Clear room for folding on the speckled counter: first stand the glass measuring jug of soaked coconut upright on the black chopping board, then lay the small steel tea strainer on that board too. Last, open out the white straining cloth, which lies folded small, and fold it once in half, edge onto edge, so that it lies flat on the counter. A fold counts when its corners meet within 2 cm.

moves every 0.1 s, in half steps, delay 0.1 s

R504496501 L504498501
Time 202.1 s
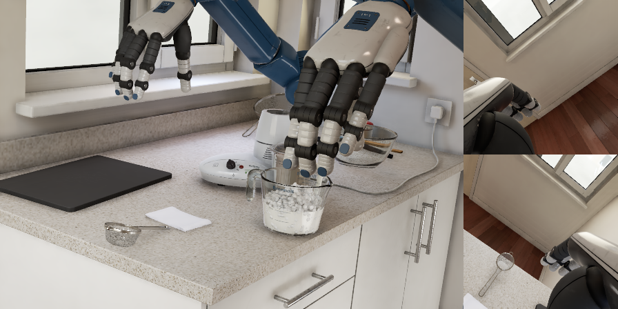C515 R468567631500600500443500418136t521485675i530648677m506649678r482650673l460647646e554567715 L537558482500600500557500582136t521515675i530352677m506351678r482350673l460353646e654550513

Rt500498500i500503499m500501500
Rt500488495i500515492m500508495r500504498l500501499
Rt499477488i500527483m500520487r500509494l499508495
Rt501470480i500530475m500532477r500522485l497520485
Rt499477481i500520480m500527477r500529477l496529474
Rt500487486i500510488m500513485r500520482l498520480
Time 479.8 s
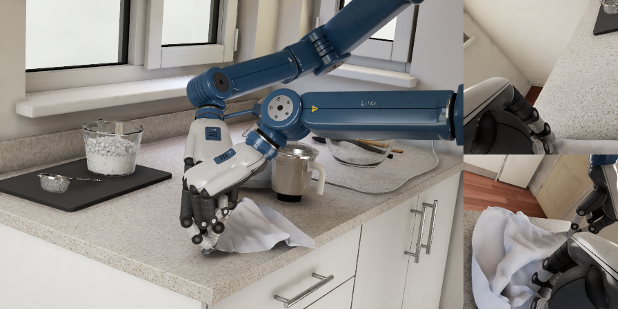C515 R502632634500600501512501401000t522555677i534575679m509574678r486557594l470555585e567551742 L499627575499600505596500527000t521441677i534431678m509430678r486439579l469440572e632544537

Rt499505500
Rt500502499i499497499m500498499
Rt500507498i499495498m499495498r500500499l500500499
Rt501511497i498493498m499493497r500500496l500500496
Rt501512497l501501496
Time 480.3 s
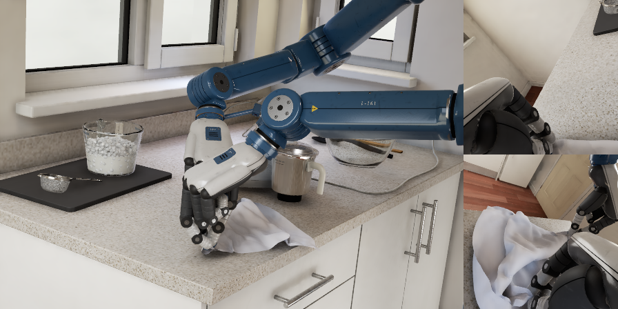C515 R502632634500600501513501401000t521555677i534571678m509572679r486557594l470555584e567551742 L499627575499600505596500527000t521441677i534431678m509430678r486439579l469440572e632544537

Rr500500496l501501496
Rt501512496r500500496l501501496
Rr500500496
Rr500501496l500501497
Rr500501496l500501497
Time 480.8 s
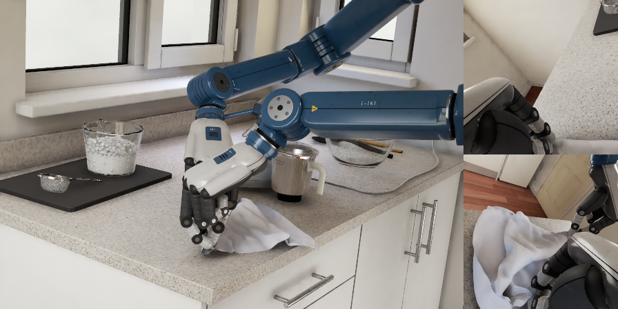C515 R502632634500600501513501401000t521555677i534571679m509572679r486557586l470557578e567551742 L499627575499600505596500527000t521441677i534431678m509430678r486439579l469440572e632544537

Rr500501496l500501497
Rr499501496l500501497
hold
Rr499502498l500501498
hold
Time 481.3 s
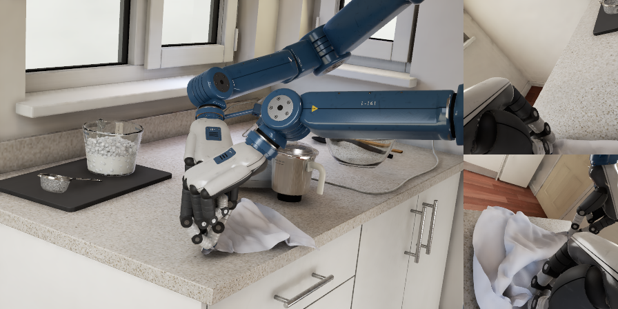C515 R502632634500600501513501401000t521555677i534571679m509572679r486559581l469559573e567551742 L499627575499600505596500527000t521441677i534431678m509430678r486439579l469440572e632544537

Rr500502499
R500500506500502500500
R493494514500506500500r500501499
R483484521500512500500
R474474527498516500500 L504496501
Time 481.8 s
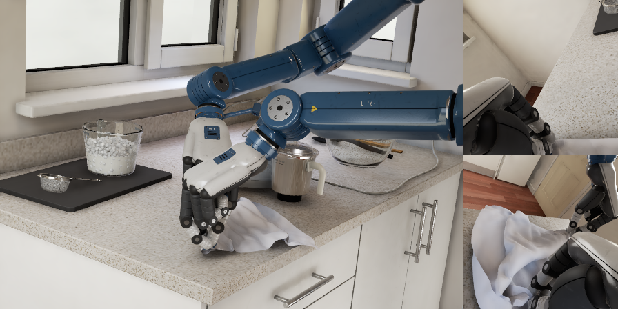C515 R501631636500600501510501400000t521555677i534571679m509572679r486561580l469559572e568550742 L499627575499600505596500527000t521441677i534431678m509430678r486439579l469440572e632544537

R469472533498518500500 L507496502
R468474535500520500500
R465476534502520500500 L505498503
R463478534502520500500
R461476535500522502500 L503496503
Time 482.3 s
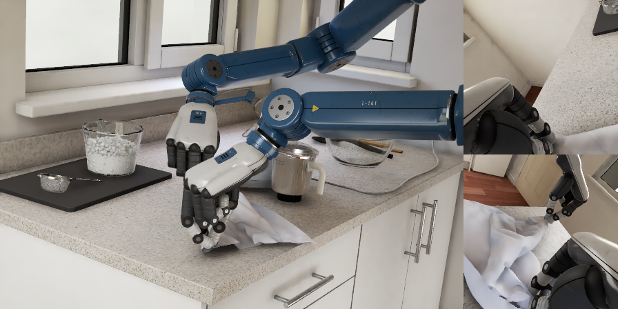C515 R491625644501600500492500400000t521555677i534571679m509572679r486561579l469559572e571549745 L499627575499600505596500527000t521441677i534431678m509430678r486439579l469440572e632544537

R465474534500522502500
R469470531500522502500 L503494503
R471464530502520501500 L505496503
R474458527502518501500 L505496505
R478454520500518500500
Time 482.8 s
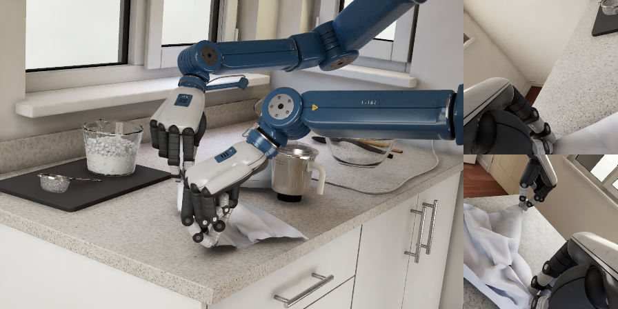C515 R482618653500600500472500404000t521555677i534571679m509572679r486561579l469559572e574548747 L499626576499600505596500527000t521441677i534431678m509430678r486439579l469440572e632544537

R484458517500516500500 L505496503
R489466513502512501500 L505496503
R494474510502508501500
hold
L502498501
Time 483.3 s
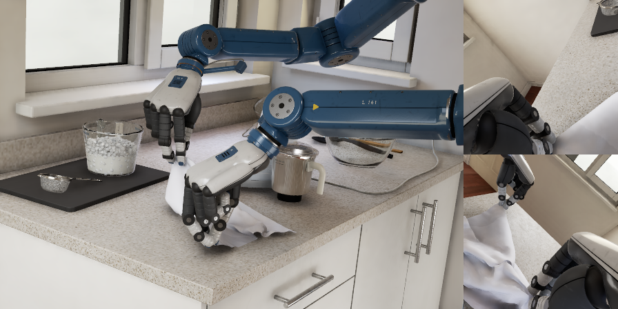C515 R478609656500600500462500408000t521555677i534571679m509572679r486561579l469559572e575546749 L500626577499600505596500527000t521441677i534431678m509430678r486439579l469440572e632545537

R504498499500500500500
hold
hold
hold
hold
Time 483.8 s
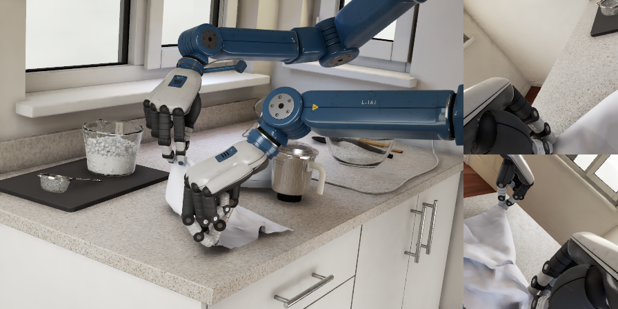C515 R478609656500600500461500408000t521555677i534571679m509572679r486561579l469559572e575545749 L499626577499600505596500527000t521441677i534431678m509430678r486439579l469440572e632545537

hold
hold
hold
hold
hold
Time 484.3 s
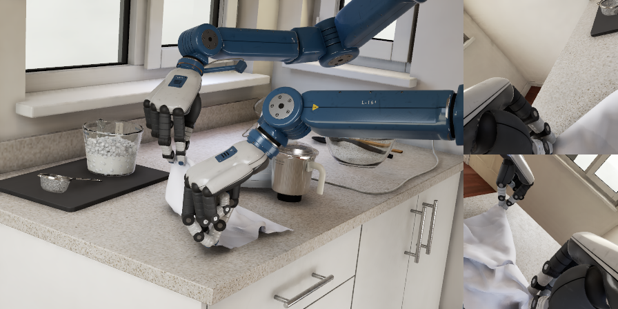C515 R478609656500600500461500408000t521555677i534571679m509572679r486561579l469559572e575545749 L499626577499600505596500527000t521441677i534431678m509430678r486439579l469440572e632545537

L507482502
R502498500500502500500 L509464504502498501500
R502500500 L511448503502494501500e495482487
R504504501500504500500 L513440501502492500500
R504508501500504502500 L511430501502492500500
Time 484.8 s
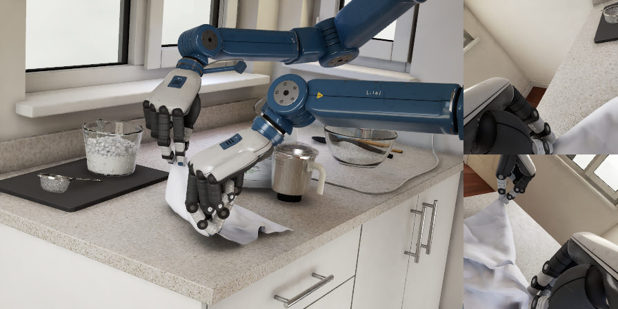C515 R477610656500600500460500408000t521555677i534571679m509572679r486561579l469559572e575546749 L501619577497600506596501530000t521441677i534431678m509430678r486439579l469440572e633543534

R504514499500504502500 L509428496502492500500
R501524496500506500500 L504432484501494498500
R499532490498508500500 L497444474500494498500e485468489
R496536484499506502500 L488482468500496498500
R495536481500506502500 L481522466499498496500
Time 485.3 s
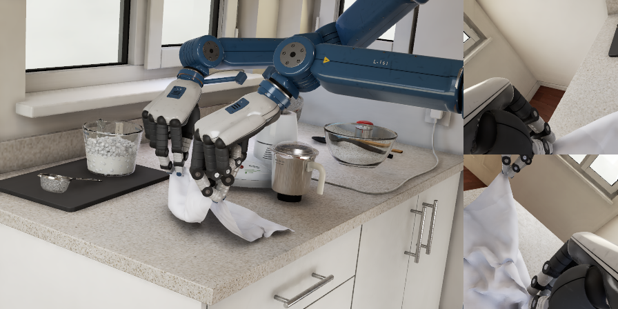C515 R477616655500600500455500411000t521555677i534571679m509572679r486561579l469559572e576549748 L501602573497600506593501536000t521441677i534431678m509430678r486439579l469440572e633538528

R494530477 L480548470
R495526479500504502500 L483556475498500500500
R495524481 L491564480496500501500
R497524478498504500500 L494566485e488516536
R495522479 L496562491e488514536
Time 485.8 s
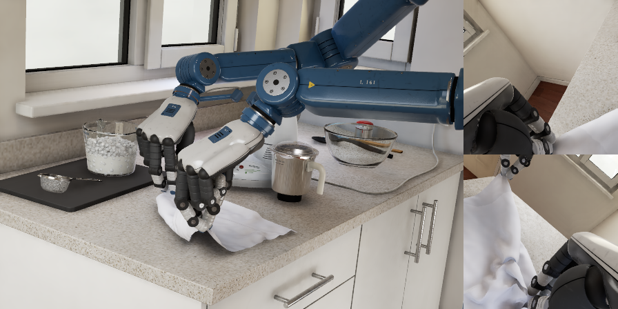C515 R475625649500600500452501412000t521555677i534571678m509572679r486561579l469559572e573553743 L496617566500600505593498536000t521441677i534431678m509430678r486439579l469440572e630539534

R498520482500502502500 L498556492497500503500
R497512486500502502500 L501544496
R500508492 L504532499
R501500496 L504514501
hold
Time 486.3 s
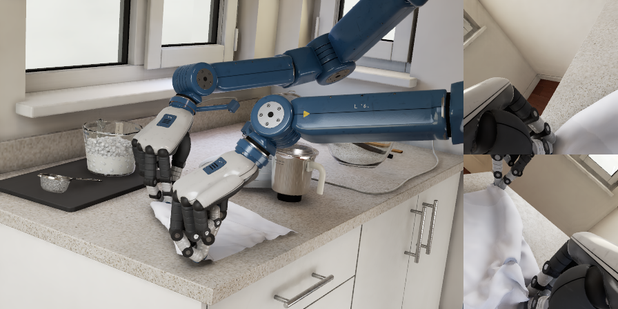C515 R473630645500600501450501413000t521555677i534571679m509572679r486561579l469559572e571556739 L495630565499600504593499536000t521441677i534431678m509430678r486439579l469440572e629543540

hold
hold
L502498501
hold
R502498501t501511497m500494497 Lt501490497m500504498
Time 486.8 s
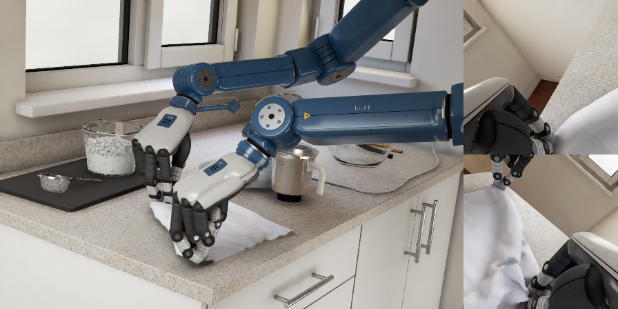C515 R473630645500600500450500413000t521555677i534571679m509572679r486561579l469559572e571556739 L495630565499600503593500536000t521441677i534431678m509430678r486439579l469440572e630543540

R506498507t500502499i500504501m500504499r500499502l501499502 Lt501500499i502491502m500494500r500501502l501502503
R508498515t500485500i501520502m500520500r500497509l501498505 Lt500518500i502479502m501477501r500502505l502504506
R507500521t500475500i500529500m500532501r500499509l501497511 Lt500528500i500469500m501472501r500503512l501502508
R506500523t500477500i500524499m500524500r500499506l500498506 L504492501t500525500i499481498m499478500r500502507l500501506
R504498526i499514498r500500503 L504472501i498486498m499488499
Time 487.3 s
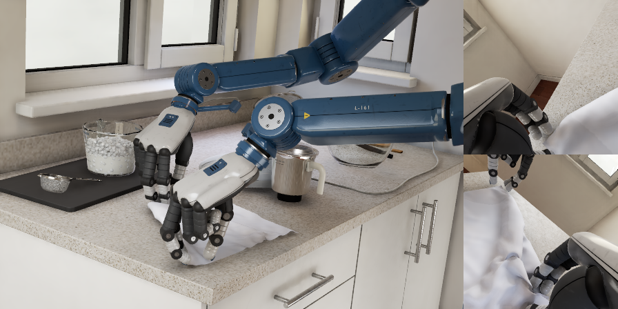C515 R474630648500600500450500413038t521537677i534595679m509598679r486559588l470556581e573556741 L495630565499600504593500536036t521463677i535406679m510405678r486442588l470444579e629543540

R502492524r500500503l501500503 L508454506500498500500m499494500r500500503l500500502
R502480516500494500500r500500503l501500502 L523454525500496498500i500495500l501500502e499488488
R504468509500488500500l501500503 L541466547500494498500r500500503l501500502e505498488
R503458505500486500500r500499502 L556480566498494499500r500501502l501500502
R503454503500486500500 L567492576497492497500l500501502
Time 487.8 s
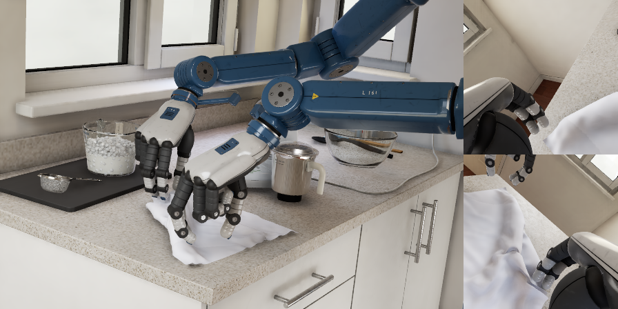C515 R474626652500600500455500411052t521530677i534603678m509603678r486558592l470556584e574553744 L500621571498600503592501539052t521470677i534397678m509397678r486442593l470444583e631542535

R501456504500482500500r500499501 L570500581499492496500r500500501e510526514
R498462507500480498500 L571502583501492496500e516542529
R496468509501480498500 L570500581499490494500e519552543
R496472507501482498500 L573500583499490494500e513546544
R497482505500488500500 L572500581499492496500e510538541
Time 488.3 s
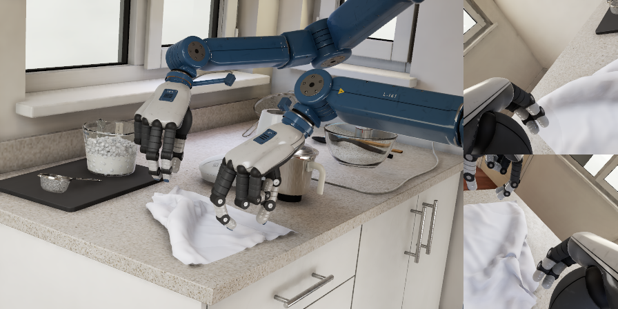C515 R473616654500600500471500404052t521530677i534603678m509603678r486557594l470556585e569547746 L518620592499600502588500547052t521470677i534397678m509397678r486443594l469445585e638553538

L572500579499492496500e512540547
L569500577499492494500e506534548
L561502571499492494500e490510535
L541514549499494496500e477484514
L523520525e474474503
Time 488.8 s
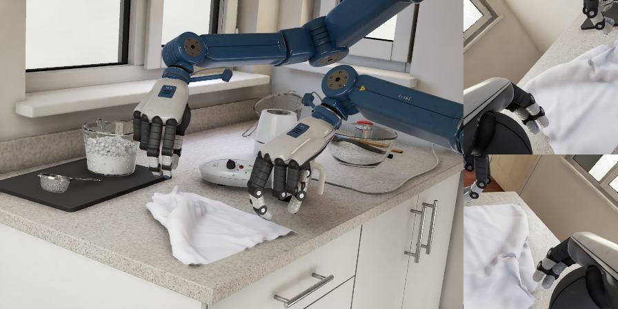C515 R473615654500600500475500403052t521530677i534603678m509603678r486557594l470556585e567545746 L535621612500600501584500554052t521470677i534397678m509397678r486443594l469445585e642562546

L510514508499500496500e482482502
L505502503
hold
hold
hold
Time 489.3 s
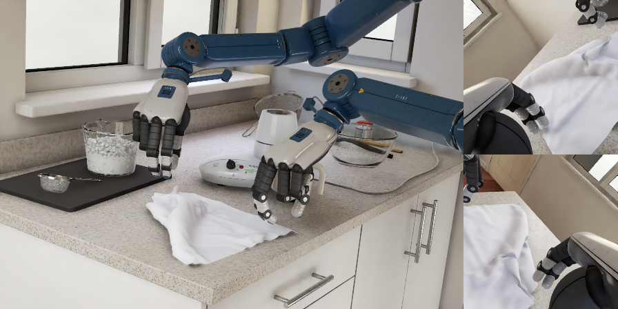C515 R472615654500600500474500403052t521530677i534603678m509603678r486557594l470556585e567545746 L537624614501600501584499555052t521470677i534397678m509397678r486443594l469445585e639559546

hold
R510510506500512500500t500502500m500498500 L500504508500506500500t500499500i500501500m500501500
R515524511502526500500t500503500i500496500m500497500 L498512515500512500500
R520532515502532500500t500504499i500498500m500498499r500500499l500500499 L498516517500514500500t500496499i500502499m500502499r500500499l501500499e490492502
R520530514500532500500t500502500m500499500r499500500l500499500 L500516516500512502500t500499500i500501500m500502500r499500500l501500500e485484498
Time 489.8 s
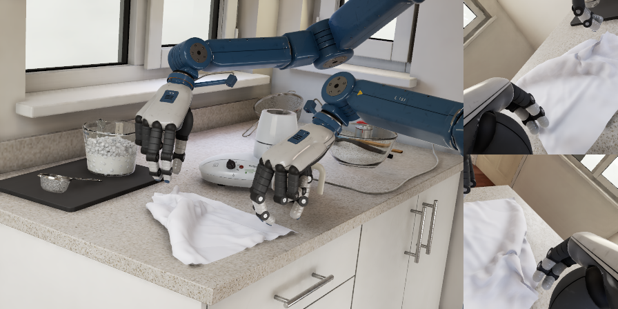C515 R474619656501600501463501407048t521532677i534601678m509600678r486557594l470556585e570547746 L536626616502600500587498550050t521470677i534398678m509398678r486443594l469445585e639559546

R518536512500526500500r500500501l501500500 L502518510m500501500e485484498
R512540507500518502500t500503500i500498500m500498500r500500499l501500499 L503520503t500497500i500501500m500502500r500500498l500500499e488486501
R507538502t499500500i500498500m500499500r501500500l501500500 L502516500502502500500t500499500i500501500r501500500l500499500
R504534501t500499500r500500501 L502512500t500499500m500501500l501500500
R502526501m500501500r500500501l500500501 L502510500t500496500i500503500m500502500r500500499l500500499e493496506
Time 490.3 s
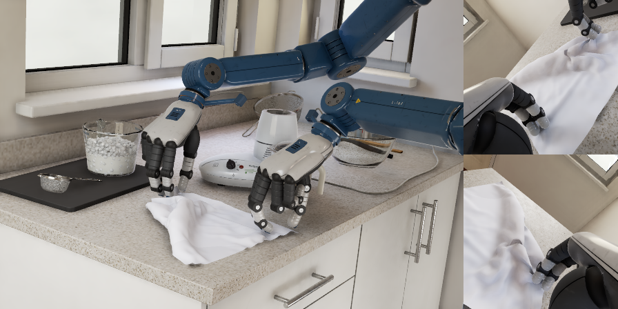C515 R477629658501600501448501415044t521535677i534600678m509599678r486557593l470555584e579553746 L536631617502600501589498546046t522467676i534399678m509400678r486443593l470444584e636556545

R504518501 L502508501t500501500i499500500m501500500r499500500l500500501e488490503
L502502501t500501500i500501500l500500501e490490502
R503502503502502500500 L504502501i500499500m500499500r500500501
hold
R502502501500500500500
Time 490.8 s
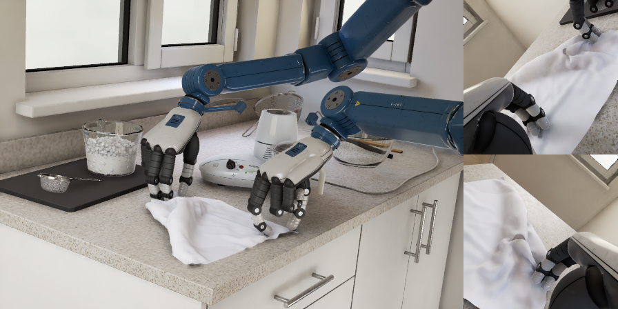C515 R477632658501600501447501415045t521533677i534599678m509600678r486557594l470555585e579554745 L536632618501600501589499546045t521467676i533401678m509401678r486443594l470444585e636554545

hold
L504502499i501500501
hold
Ri500501501
hold
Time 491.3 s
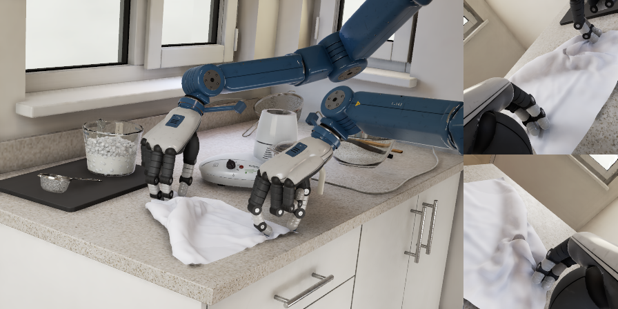C515 R477632658501600501447501415045t521533677i534599678m509599678r486557594l470555585e579554745 L536632618501600501589499546045t521467676i534401678m509401678r486443594l470445585e636554545

hold
Ri500502500 Li500499500
hold
hold
Ri500502500
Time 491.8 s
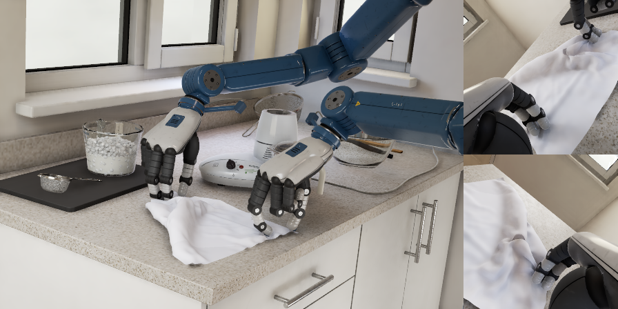C515 R477632658501600500447501415045t521533677i534599678m509600678r486557594l470555585e579554745 L536632618501600501589499546045t521467676i534401678m509400678r486443594l470445585e636554545

Rt500501500i500501500
R505502505t500504500i500497500m500496500 L507502502t500497500i500503500m500503500
R506502507t500505500i500496500m500495500 L509502504t500496500i500505500m500504500e507514511
R509504510t500505500i500495500m500495500 L512502505t500496500m500505500e512522514
R509504512t500505500i500495500m500495500 L514502505t500496500i500505500m500505500e514524515
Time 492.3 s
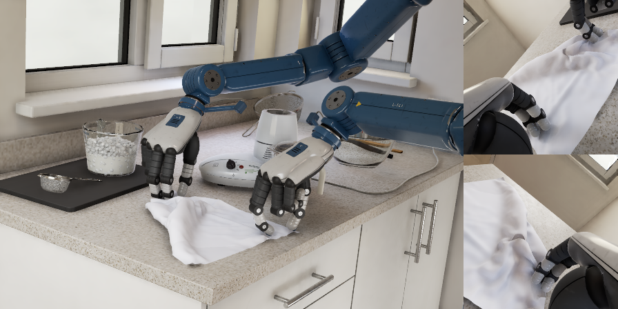C515 R477632658501600500447501415039t522537677i534598678m509596678r486557594l470555585e580554745 L536632618501600501589499546038t522463676i534404678m509404678r486443594l470445585e636555545

R509502512t500504500i500495500m500495500 L514502505t500497500i500505500m500505500e514524515
R509504512t500504500i500494500m500495500 L511502503t500497500i500505500m500505500e512522515
R511504510t499504500i500493500m500495500 L511502503t500497500i500505500m500505500e510516514
R511504510t499504500i500493499m500495500 L511502503t500496500i500504500m500505500
R511504512t500504500i499492499m500495500 L511502503t499496500i500505500m500505500
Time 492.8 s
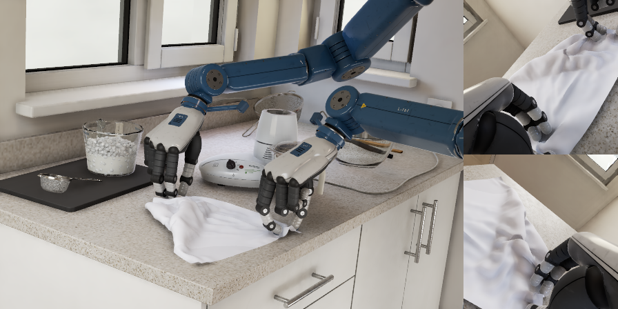C515 R478632660500600500447500415025t521544677i534593679m509588678r486557594l470555585e582554746 L538632619501600501589499546025t522459676i534412678m509412678r486443594l470445585e640561547

R511504512t500504500i499492499m500495500 L512502505t499496500i500505500m500505500e509516512
R509504510t500503500m500495500 L511502503t500496500i500505500m500505500e510518514
R508504508t500503500i500494500m500495500 L511504503t500496500i500505500m500505500
Rt500503500i500495500m500495500 Lt500496500i500505500m500505500
R505504505i500494500m500495500 Lt500496500i500505500m500505500
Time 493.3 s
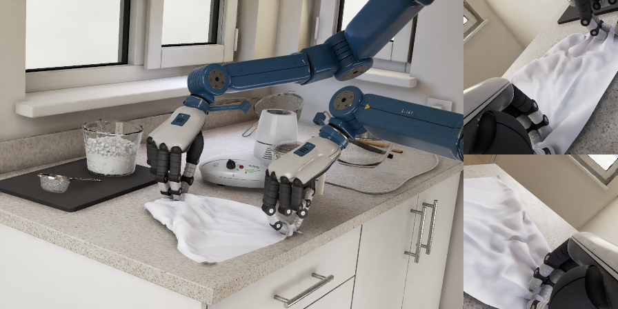C515 R479632662500600500447500415010t521551676i534585679m509579678r486557594l470555585e583553747 L540632620501600501589499546011t521452676i534420678m509420678r486443594l470445585e643564548

Rt500503500i500493499m500495500 Lt500496500i500505500m500505500
Rt500503500i500492499m500495500 Lt500496500i500505500m500505500
Rt500504500i499492499m500495500 L507504502t500495500i500506500m500505500
Rt500504500i499493499m500496499 L507504502t500495500i499506499m500505500
Rt500504500i499493499 Lt500495500i499505499
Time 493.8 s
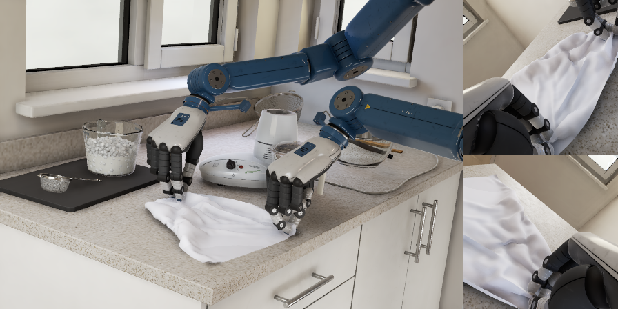C515 R479632662500600500447500415000t522555677i534578679m509572679r486557594l470555585e584553747 L540632620501600501589499546000t522446677i534426679m509428678r486443594l470445585e643564548

Rt500505500i500493499m500497499 Lt500494499
Rt500501499i500497499m500498499 Lt500495498m500503498l500500499
Rt500506498i499497499m499495498r500500498l500500498 Lt500491497i499505498m499505497r500499497l501500497
Rt500510497i498495498m499493497r500500496l501500496 Lt500489496i498506498m499507497r500500496l501499496
Rt500511497r500500496 Lr500500496l501499496
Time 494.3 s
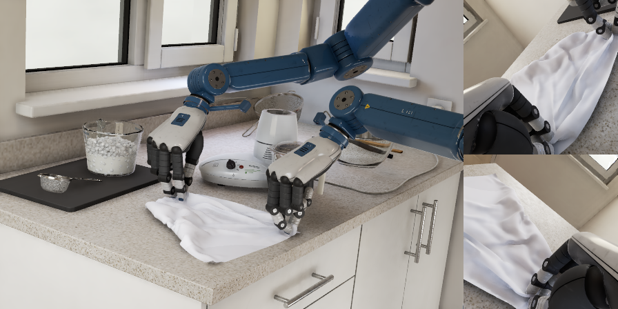C515 R480632662500600501447501415000t522556677i534573678m509572678r486557593l470555584e583553747 L540632620501600501589498546000t522446677i534429678m509428678r486443592l470444583e643564548

Rr500500496l501501496 Lr500500496l501499496
Rr500500496l501501496 Lr500500496l501499497
R505504503r500500496 Lt501488497r500499496l500499497
Rr500501496l500501497 Lr500499496l500499497
Rr499501496l500501497 Lr500499496l500499497
